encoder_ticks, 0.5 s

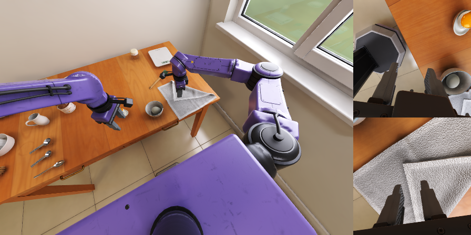R joints 80 56 91 98 52 101 -60, 518 -267 830, 0 0 -100, 94 -33 0, 30. L joints 142 20 44 115 -29 -68 134, 418 80 942, 0 0 -100, 81 -58 0, 47. Torso joints 692. Camera 107 -30 1389, 42 -23 -88, -47 -88 0
2962,2686,3085,3166,2643,3200,1369,30,3662,2276,2553,3352,1717,1278,3576,47,692

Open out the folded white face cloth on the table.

2892,2676,3095,3145,2624,3142,1383,30,3663,2277,2553,3352,1718,1278,3576,47,691
